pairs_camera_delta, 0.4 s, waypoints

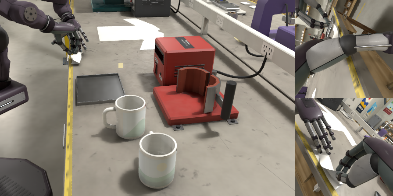R -311 -196 1173, 18 72 67, 66 -59 46, 0, tips 15 33 141, 21 46 142, 4 43 141, -12 42 136, -27 45 121. L -319 -232 1388, 44 81 38, -17 -34 92, 114, tips 127 22 46, 24 -149 120, 4 -171 116, -18 -155 118, -41 -136 96. Camera 1366, 3 -86 -50

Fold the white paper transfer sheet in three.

R: position x=+4 y=+9 z=-4 rotation rx=+8.0 ry=-2.4 rz=-8.7 thumb thumb_x=+1 thumb_y=+16 thumb_z=-5 index index_x=-2 index_y=-10 index_z=-4 middle middle_x=+0 middle_y=-5 middle_z=-3 ring ring_x=+0 ring_y=+1 ring_z=+0 little little_x=+0 little_y=+0 little_z=+0 | L: position x=+0 y=+1 z=+1 rotation rx=+0.7 ry=+0.0 rz=+0.1 thumb thumb_x=+0 thumb_y=+0 thumb_z=+0 index index_x=+1 index_y=+4 index_z=+3 middle middle_x=+0 middle_y=+0 middle_z=+0 ring ring_x=+0 ring_y=-4 ring_z=-5 little little_x=+0 little_y=-1 little_z=-1
